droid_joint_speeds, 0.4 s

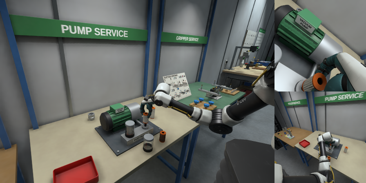R joints 11 31 99 9 -79 37, 481 -447 149, 0 0 -100, 83 -56 0, 29, tips 15 24 124, 25 68 125, 6 68 125, -10 43 56, -22 42 51. Torso joints 452. Base. Camera 313 298 593, 28 -89 -35, -95 -31 4

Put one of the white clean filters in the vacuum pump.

[-0.02, -0.03, -0.05, -0.03, 0.07, 0.00, 0.85, 0.000, 0.000, 0.000, 0.000, 0.000, 0.000, 0.000, 0.000, 0.000, 0.000, 0.000, 0.000, 0.000, 0.000, 0.000, 0.000, 0.000, 0.000, 0.000]
